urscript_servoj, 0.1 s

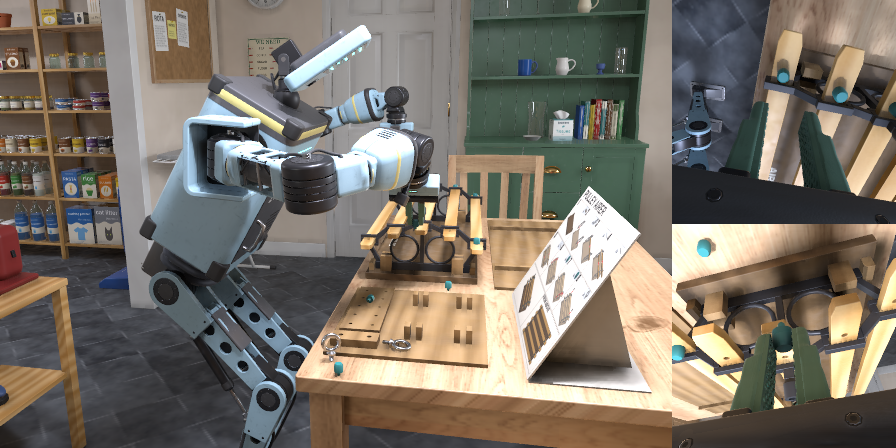R joints 116 48 -80 113 -77 70 -27, 477 -114 926, 0 50 -87, -100 0 0, 15. L joints 117 97 -68 108 97 -107 -79, 351 555 985, 0 0 -100, 100 -1 0, 26. Torso joints 354. Base. Camera 595 -1508 1250, -21 95 -23, 98 21 -2
servoj([2.0273, 0.8386, -1.4026, 1.9650, -1.3452, 1.2201, -0.4730]) # right
rq_move(221) # right
servoj([2.0438, 1.7001, -1.1803, 1.8848, 1.6843, -1.8750, -1.3731]) # left
rq_move(196) # left
set_torso([0.354])
set_base([0.000, 0.000, 0.0000])

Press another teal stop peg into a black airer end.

servoj([2.0418, 0.7277, -1.3960, 1.8287, -1.3435, 1.2421, -0.4938]) # right
rq_move(254) # right
servoj([2.0443, 1.6998, -1.1801, 1.8837, 1.6848, -1.8751, -1.3736]) # left
set_base([0.000, 0.000, -0.0005])
